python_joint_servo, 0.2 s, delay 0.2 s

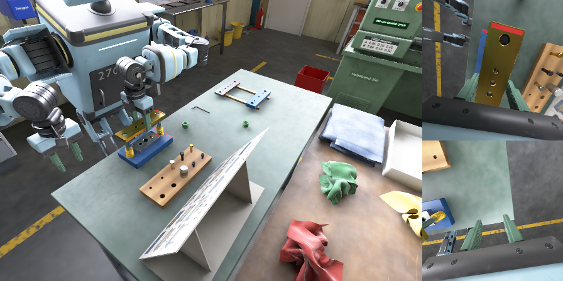R joints 131 78 -108 122 -86 90 39, 384 -383 151, 0 0 -100, 8 -100 0, 43. L joints 108 -5 -86 91 87 -94 9, 373 -114 135, 0 0 -100, 100 5 0, 56. Torso joints 457. Base. Camera 975 -494 660, -44 60 -67, 78 62 4
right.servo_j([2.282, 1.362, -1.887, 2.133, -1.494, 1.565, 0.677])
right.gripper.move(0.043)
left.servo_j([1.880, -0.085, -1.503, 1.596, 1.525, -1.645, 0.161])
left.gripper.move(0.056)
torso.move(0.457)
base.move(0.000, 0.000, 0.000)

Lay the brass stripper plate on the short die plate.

right.servo_j([2.282, 1.363, -1.887, 2.135, -1.495, 1.564, 0.678])
left.servo_j([1.848, -0.081, -1.530, 1.599, 1.492, -1.621, 0.161])
left.gripper.move(0.046)
